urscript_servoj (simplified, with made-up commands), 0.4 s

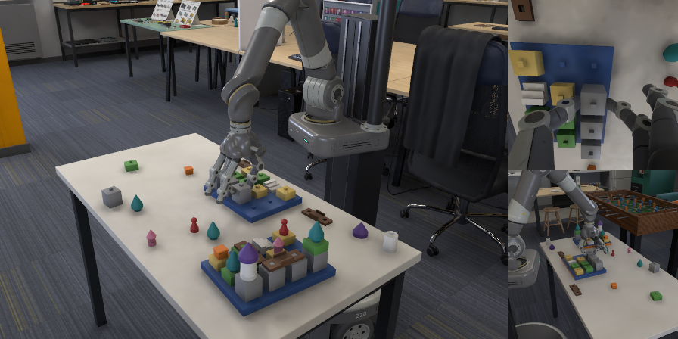R joints -23 21 10 116 -19 50 7, 463 252 76, 0 0 -100, 96 28 0, 38, tips 0 -32 175, 30 94 177, 0 29 178, -30 96 176. Torso joints 630. Base. Camera 854 1399 684, -32 -85 -42, -94 35 0
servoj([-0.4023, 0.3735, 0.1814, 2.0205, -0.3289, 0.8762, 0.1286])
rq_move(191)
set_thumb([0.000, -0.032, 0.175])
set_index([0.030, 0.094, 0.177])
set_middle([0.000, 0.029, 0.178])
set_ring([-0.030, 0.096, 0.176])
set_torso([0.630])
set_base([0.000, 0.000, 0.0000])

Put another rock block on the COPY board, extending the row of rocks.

servoj([-0.4044, 0.3817, 0.1803, 2.0235, -0.3276, 0.8626, 0.1354])
rq_move(217)
set_thumb([0.000, -0.019, 0.172])
set_index([0.030, 0.095, 0.176])
set_middle([0.000, 0.009, 0.171])
set_ring([-0.030, 0.095, 0.176])
set_base([0.000, 0.000, -0.0001])
